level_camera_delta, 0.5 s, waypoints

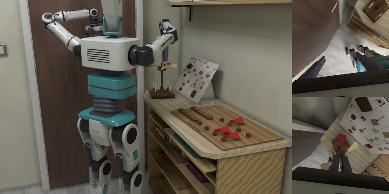R 136 373 2186, 0 100 0, 77 0 -64, 9. L -360 291 2129, 0 100 0, 83 0 -56, 128. Base. Camera 1492, 0 29 96, 100 1 0

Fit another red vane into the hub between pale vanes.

R577512346499510501511 L500500500 B500500500
